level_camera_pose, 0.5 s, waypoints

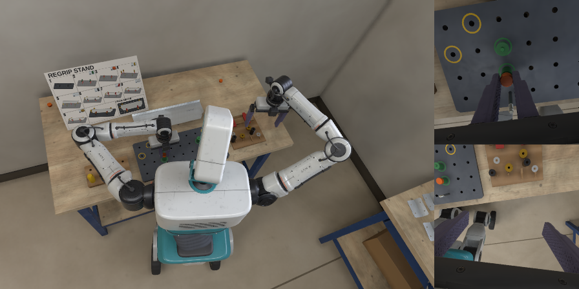R 357 1035 700, 0 100 0, 100 0 8, 128. L -69 1274 634, 0 100 0, 93 0 36, 21. Base. Camera 1328, 13 87 48, 99 -15 0
R589759425500600500600500508128 L483818408500600500593500536021 B500500500

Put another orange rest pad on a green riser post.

L483821408500600500593500536000
